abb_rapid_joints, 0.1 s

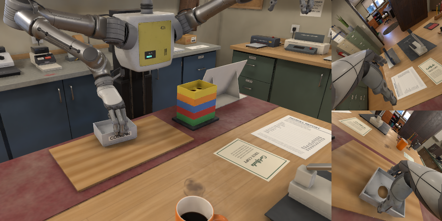R joints 105 112 -124 128 -124 43 -116, 440 -447 57, 0 0 -100, 98 -19 0, 96, tips 9 -5 133, 25 107 136, 6 105 135, -11 106 131. L joints 112 38 -64 48 -102 89 -146, 749 61 454, 0 0 -100, -100 0 0, 104, tips 9 10 133, 25 -112 135, 6 -113 135, -11 -113 131. Torso joints 701. Camera 1186 -882 505, -68 61 -42, 67 75 1
T_ROB_R: MoveAbsJ [104.7,112.0,-124.2,128.2,-124.4,42.6,-116.5], vmax, fine, tool0;
T_ROB_R: g_MoveTo 95.5;
T_ROB_R: Set_thumb [9.5,-5.5,133.3];
T_ROB_R: Set_index [24.7,107.0,136.4];
T_ROB_R: Set_middle [6.1,105.5,135.1];
T_ROB_R: Set_ring [-11.1,105.7,131.2];
T_ROB_L: MoveAbsJ [112.2,38.1,-63.6,48.2,-102.3,89.2,-146.3], vmax, fine, tool0;
T_ROB_L: g_MoveTo 103.7;
T_ROB_L: Set_thumb [8.8,9.9,133.1];
T_ROB_L: Set_index [24.9,-112.5,134.8];
T_ROB_L: Set_middle [6.5,-112.6,135.3];
T_ROB_L: Set_ring [-11.4,-113.2,131.3];
Set_torso [701.1];

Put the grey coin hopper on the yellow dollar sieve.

T_ROB_R: MoveAbsJ [107.3,109.8,-120.6,131.3,-123.2,52.8,-106.8], vmax, fine, tool0;
T_ROB_R: g_MoveTo 79.6;
T_ROB_R: Set_thumb [9.9,31.8,135.3];
T_ROB_R: Set_index [23.7,84.1,137.4];
T_ROB_R: Set_middle [6.1,88.4,134.0];
T_ROB_R: Set_ring [-11.1,98.3,132.2];
T_ROB_L: MoveAbsJ [112.1,38.2,-63.6,48.3,-102.3,89.1,-146.3], vmax, fine, tool0;
